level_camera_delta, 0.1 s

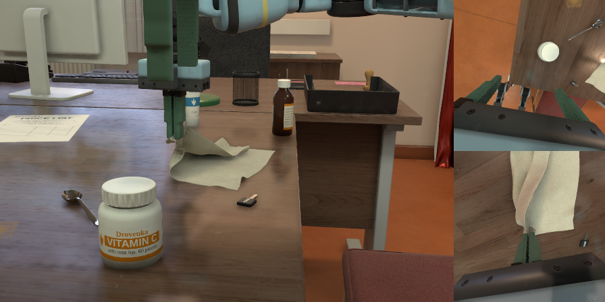R -87 202 864, -1 100 0, 96 1 -28, 2. L -47 46 491, 0 100 0, 11 0 99, 110. Camera 283, 0 26 96, 100 -1 0

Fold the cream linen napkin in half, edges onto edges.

R503509495500501500498 L500500500
